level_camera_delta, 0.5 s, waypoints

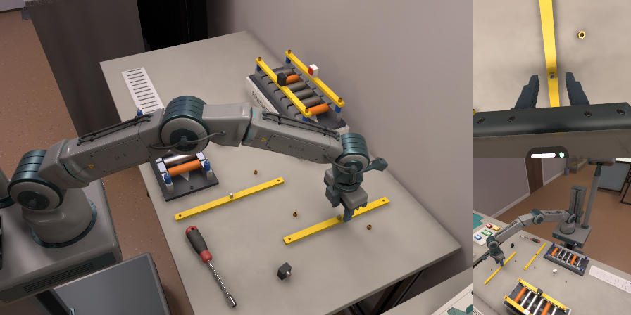R 276 793 578, 13 99 6, 41 0 -91, 40. Base. Camera 843, 0 72 69, 100 -1 0

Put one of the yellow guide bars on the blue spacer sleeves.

R499534502501500500500 B500500500
